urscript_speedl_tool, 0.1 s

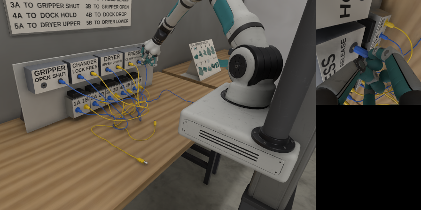R -55 363 1262, -45 86 22, 18 33 -93, 27, tips 0 29 99, 9 0 145, 16 22 108, -2 9 145, 15 4 119. Base. Camera 593, 4 45 89, 100 -9 0

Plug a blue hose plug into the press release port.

speedl(in_tool([-0.023, -0.026, 0.007, 0.00, 0.00, 0.00]), a=5)
rq_move(212)
set_thumb([0.000, 0.000, 0.000])
set_index([-0.030, 0.007, -0.029])
set_middle([0.000, 0.000, 0.000])
set_ring([0.013, -0.040, -0.037])
set_little([0.000, 0.000, 0.000])
set_base([0.000, 0.000, 0.00])
